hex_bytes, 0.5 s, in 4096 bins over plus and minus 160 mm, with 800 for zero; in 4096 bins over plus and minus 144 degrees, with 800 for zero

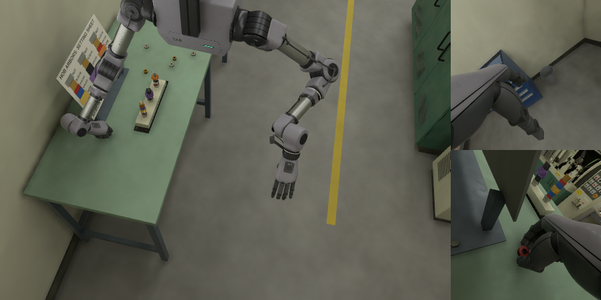R -562 1662 1027, 0 100 0, 89 0 46, 23, tips 15 27 124, 22 67 125, 5 64 125, -11 40 66, -27 38 60. L 253 1372 640, 0 100 0, 25 0 97, 96, tips 15 12 123, 26 -105 124, 5 -106 125, -16 -106 122, -40 -102 103. Base. Camera 1677, 3 87 50, 100 -3 0

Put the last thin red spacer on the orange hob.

800800800800800800CC18047FD7FA7EF7BD80480081C7FF800800800800800800800800800800800800000800800800800800800800800800800800800800800800800800800
